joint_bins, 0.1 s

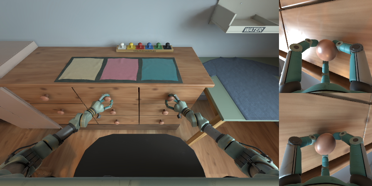R joints 17 39 -44 80 -149 -6 137, 590 -228 729, 86 45 -26, -26 80 53, 38, tips 0 -24 144, 26 15 145, -23 12 145. L joints 17 40 -44 81 -139 -6 129, 589 238 732, 86 -44 -26, 26 81 -53, 38, tips 0 27 145, 25 -15 146, -22 -12 145. Torso joints 360. Base. Head 0 50. Camera 105 1 1389, 63 0 -77, 0 -100 0

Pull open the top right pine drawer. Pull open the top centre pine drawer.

126 128 130 130 128 129 127 41 128 128 128 128 128 128 128 128 128 126 128 130 130 128 129 127 42 128 128 128 128 128 128 128 128 128 128 128 128 128 128 128
